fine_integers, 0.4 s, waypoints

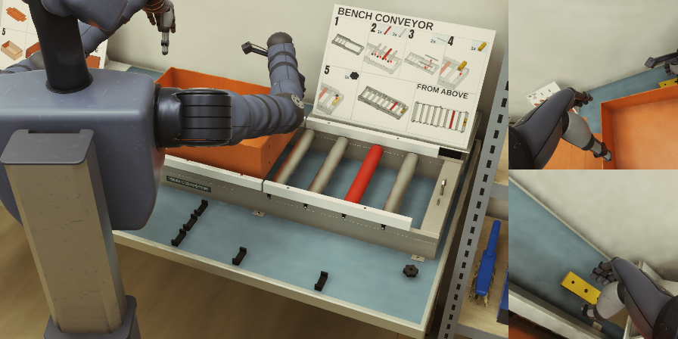R 682 -376 75, -24 9 -97, 90 -35 -26, 52, tips 15 13 124, 21 80 126, 4 80 125, -13 80 122, -27 83 109. L 587 -85 334, 0 0 -100, -100 0 0, 96, tips 15 12 123, 21 -106 124, 4 -106 125, -13 -107 122, -28 -104 102. Base. Camera -959 -361 1132, 78 3 -62, 3 -100 -2
68174,-37632,7489,-24108,-16401,2196,5181,1504,1338,12421,2144,7999,12576,374,8039,12548,-1305,8033,12188,-2741,8329,10897,58722,-8528,33389,-22214,22214,10,9600,1503,1198,12309,2111,-10565,12424,398,-10619,12530,-1256,-10690,12154,-2815,-10436,10223,0,0,0

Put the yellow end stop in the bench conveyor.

68174,-37632,6489,-24195,-16270,2184,5204,1484,1306,12489,2147,7948,12569,336,8065,12542,-1287,8058,12200,-2744,8330,10895,58643,-8503,33329,-22208,22217,7,9600,1503,1196,12309,2111,-10564,12424,399,-10617,12530,-1256,-10692,12153,-2815,-10435,10223,-19,-2,1
